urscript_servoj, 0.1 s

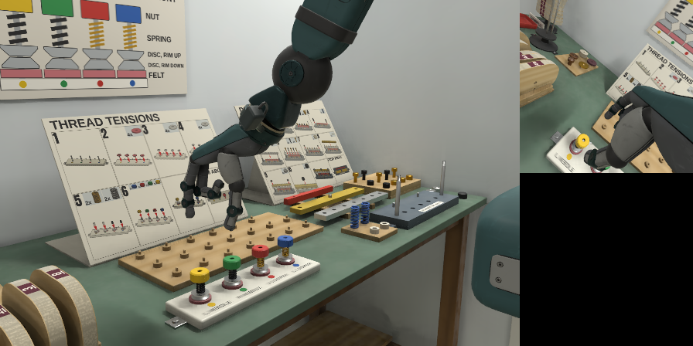R joints -21 20 132 -12 13, 500 197 150, 2 15 -99, 98 20 5, 40, tips 15 9 124, 15 84 125, 6 44 74. Torso joints 654. Camera -18 574 341, 72 -66 -20, -68 -74 0
servoj([-0.3752, 0.3527, 2.2972, -0.2161, 0.2221])
rq_move(150)
set_thumb([0.015, 0.009, 0.124])
set_index([0.015, 0.084, 0.125])
set_middle([0.006, 0.044, 0.074])
set_torso([0.654])

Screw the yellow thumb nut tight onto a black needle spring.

servoj([-0.3882, 0.2973, 2.2895, -0.1251, 0.0868])
rq_move(149)
set_thumb([0.015, 0.010, 0.124])
